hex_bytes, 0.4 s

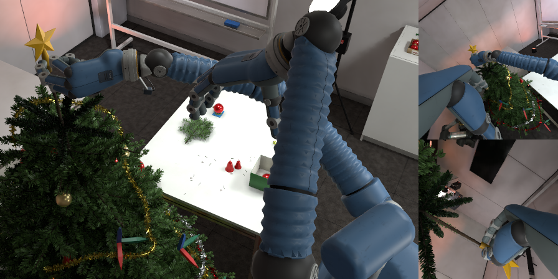R -420 822 1133, -86 3 51, -51 1 -86, 12, tips 27 55 198, 41 93 199, 11 93 199, -18 69 90. L 99 727 834, 0 100 0, 87 0 -50, 154, tips 26 17 196, 37 -167 198, 7 -168 200, -22 -169 194. Camera 1758, 3 69 72, 100 -4 0

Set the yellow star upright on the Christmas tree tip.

9197F781D800800800FFF8008008008008008008008008008008008007FF7FC801800800800000800800800800800800800800800800800800
